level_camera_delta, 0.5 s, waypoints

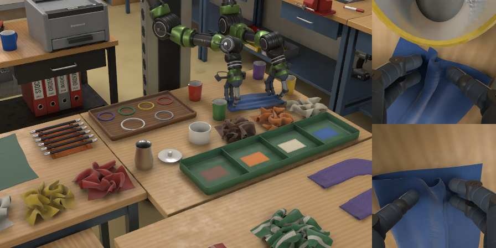R 211 984 1891, -4 100 5, -28 -6 96, 36, tips 0 -27 145, 12 26 146, -12 26 146. L 407 985 1957, -3 100 5, 60 6 -80, 29, tips 0 23 145, 12 -23 147, -12 -24 147. Base. Camera 1003, 1 50 86, 100 -1 0

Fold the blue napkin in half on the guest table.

R500503500500500500490t500506500i500493500m500495500 L500504501501500501489t500494501i500508500m500507500
